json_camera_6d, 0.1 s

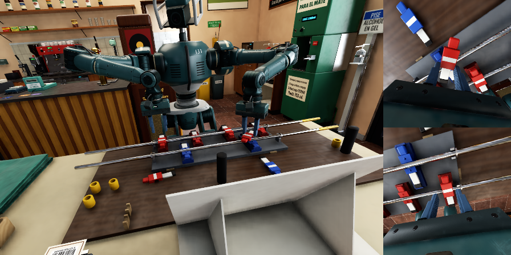R -136 6 743, 7 90 43, -98 14 -13, 42. L 237 17 715, 7 91 42, -80 -19 57, 33. Base. Camera 438, -7 -90 -43
{"right": {"position": [-0.136, 0.006, 0.743], "rotation": [0.179, 0.411, -0.894, -0.981, 0.144, -0.130], "gripper": 0.042}, "left": {"position": [0.237, 0.017, 0.715], "rotation": [-0.594, 0.375, -0.711, -0.801, -0.195, 0.566], "gripper": 0.033}, "base": [0.000, 0.000, 0.000]}

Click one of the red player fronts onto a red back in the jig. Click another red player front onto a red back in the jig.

{"right": {"position": [-0.136, 0.005, 0.743], "rotation": [0.179, 0.410, -0.894, -0.981, 0.143, -0.131], "gripper": 0.042}, "left": {"position": [0.267, -0.007, 0.764], "rotation": [-0.275, 0.428, -0.861, -0.959, -0.056, 0.279], "gripper": 0.001}, "base": [0.000, 0.000, 0.000]}
